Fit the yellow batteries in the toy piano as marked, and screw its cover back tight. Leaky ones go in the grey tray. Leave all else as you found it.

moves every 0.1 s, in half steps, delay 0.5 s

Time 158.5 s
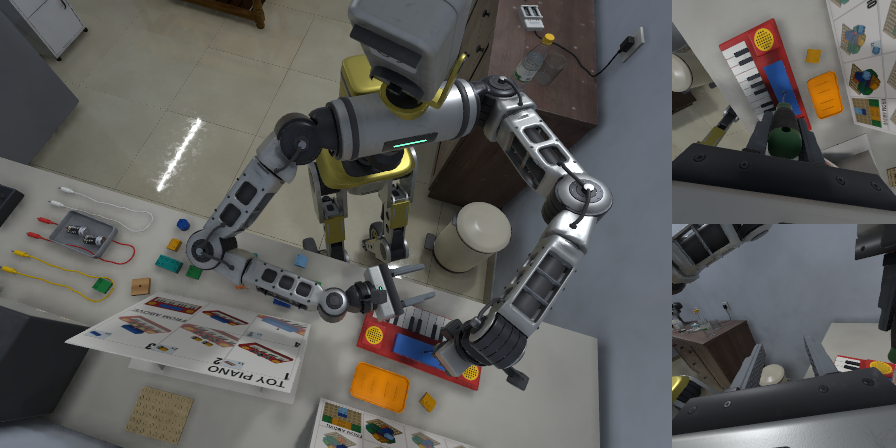C567 R562682294596506527527500404054e444677309 L568684258500600500413500450032e613627314

L501508496498618501500
L501508496498618501500
L499508496498618501500
L499508496498618501500
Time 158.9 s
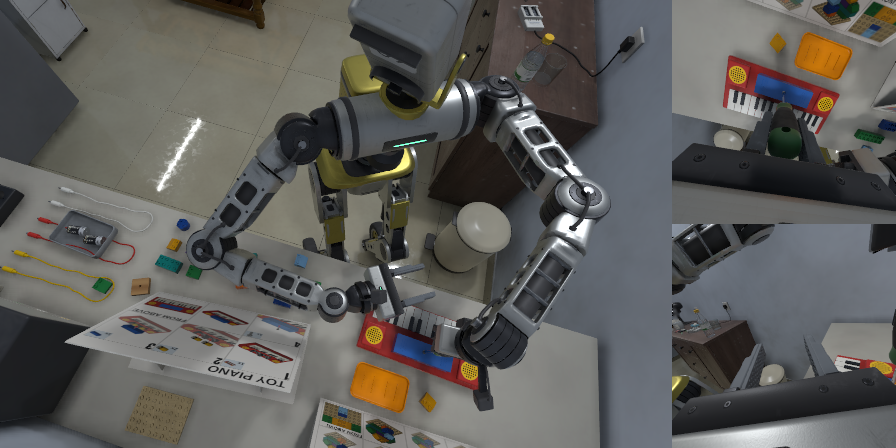C567 R563682294596506527527500404054e444677309 L568684258500600501410500544032e613629314

L499508496498620501500
L499508498498620501500
L499508498498618501500
L499508498498618501500
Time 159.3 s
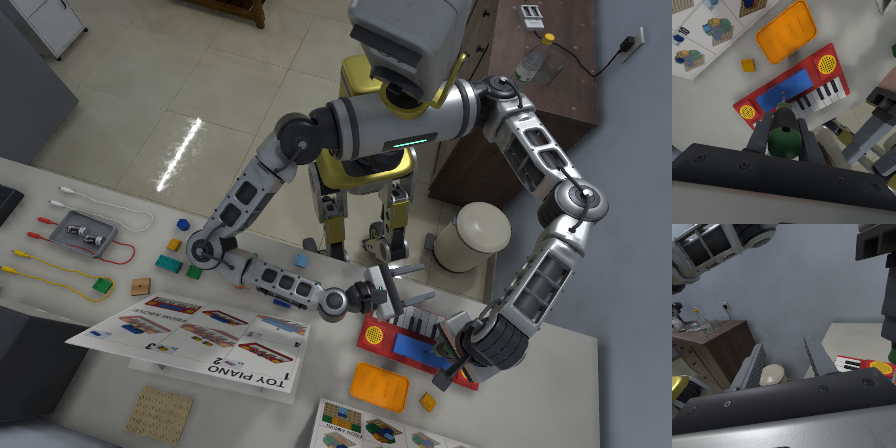C567 R563682294596506527527500404054e444677309 L568684258500600501475499597032e613631314

L499508498498616501500
L499508498498604501500
L499508496500586500500
L499508496500560500500
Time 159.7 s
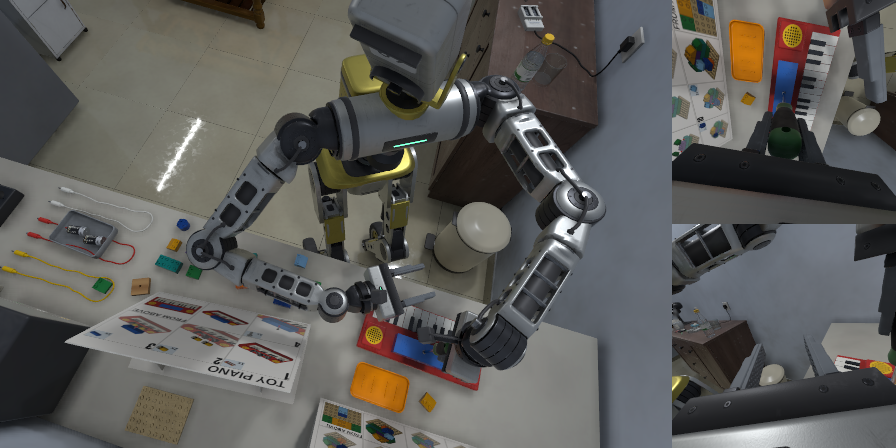C567 R562682294596506527527500404054e444677309 L568684258500600501558499581032e613632314

L499506498498538501500
L500496500498520501500
L501484498498504501500
L501478498498490501500
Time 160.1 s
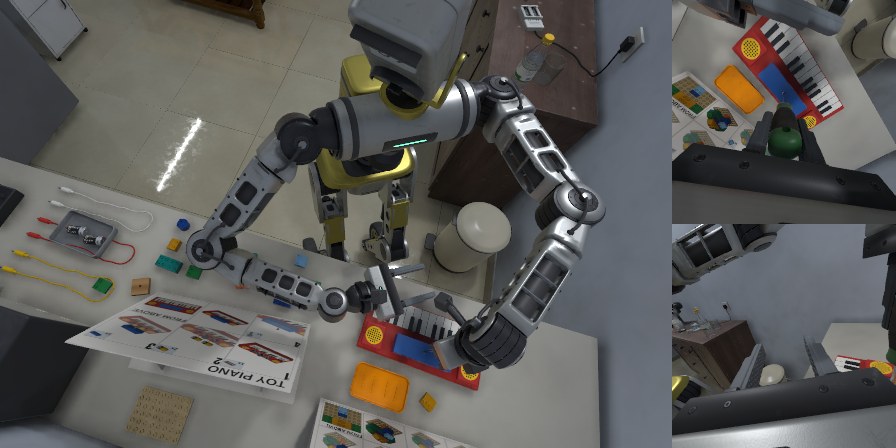C567 R563682294596506527527500404054e444677309 L568684258500600500598499519032e613633314

L500480500500476500500
L498484501500452500500
L498484501500430500500e496482501
L500484500500408500500
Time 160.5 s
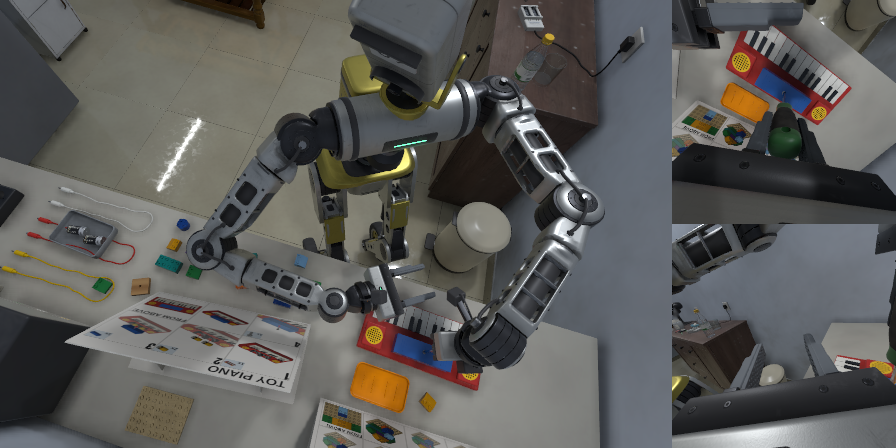C567 R563682294596506527527500404054e444677309 L568683258500600500600500502032e614632314

L500484500501392502500
L500488500501384502500
L500492500500382500500
L501496502500382500500
